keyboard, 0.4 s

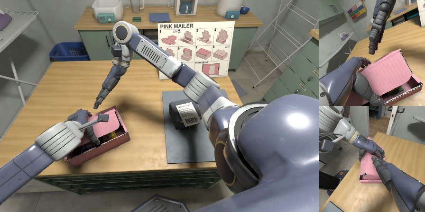R -138 435 354, 36 82 -44, -93 31 -18, 30, tips 55 104 75, 27 143 97, 4 154 102, -18 145 97, -40 124 84. L -256 508 287, 7 98 17, 48 11 -87, 96, tips 15 15 121, 21 -109 122, 4 -111 122, -12 -111 119, -28 -104 102. Base. Head -32 52. Camera 1471, 0 79 61, 100 0 0

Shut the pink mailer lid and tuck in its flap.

R> d8 f9 s13 i1 q3 j1 x1 L> index 0 -1 0 middle -1 -2 0 ring 0 1 1
